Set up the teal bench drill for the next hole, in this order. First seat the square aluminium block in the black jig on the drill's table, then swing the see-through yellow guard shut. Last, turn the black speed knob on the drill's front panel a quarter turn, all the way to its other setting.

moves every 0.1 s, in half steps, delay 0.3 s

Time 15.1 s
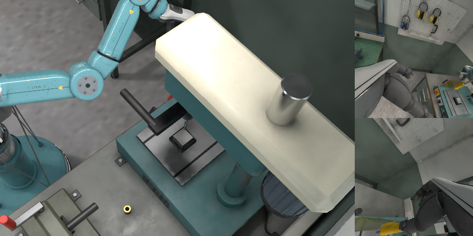C562 R524740445526591466596480519042t515508624i515586626m506544574e451735404 L410697506549555432439466428096t515512623i521394624m504394625e326715543

R519548532472476508500
R517558532470476508500
R517562532472478508500
R514556526478482506500
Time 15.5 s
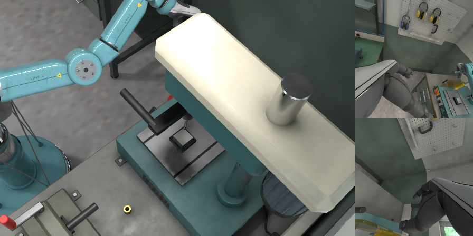C562 R529747451526584452592493538042t515508624i515586626m506544574e449730412 L410697506549555432439466428096t515512623i521394624m504394625e326715543

R510542518484486504500
R506524508490492502500
hold
hold
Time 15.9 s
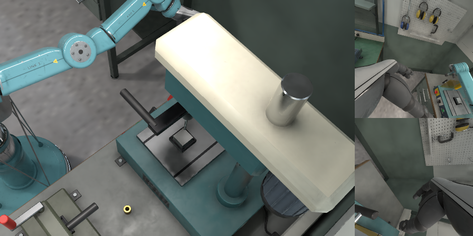C562 R532758456529576442586505550042t515508624i515586626m506544574e444725423 L410697506549555432439466428096t515512623i521394624m504394625e326715543

hold
hold
R490500492t500504500i500495500
R476500484t500510500i500490500
R468502473t500511500i500489500
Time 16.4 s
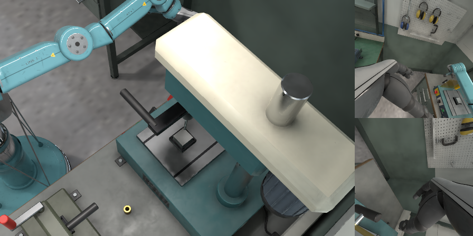C562 R532759456530575441586506551042t515508624i515586626m506544574e443723424 L410697506549555432439466428096t515512623i521394624m504394625e326715543

R462502469t500510500i500488500e521552434
R454502471500498500500t500508500i500494500
R446502473498498500500t500502500i500495500
R441500467496498500500t500503500
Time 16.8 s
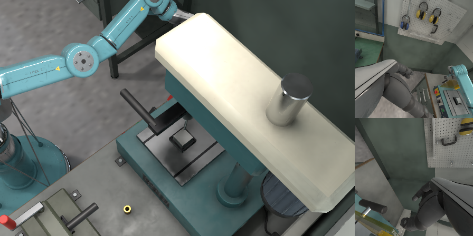C562 R527759452531575441585505552027t515517625i515576626m506544574e448736412 L410697506549555432439466428096t515512623i521394624m504394625e326715543

R439500461496496498500t501502499i501495499
R441500453496496498500t500502500i500499500
R447502445496496498500
R455502439496498498500
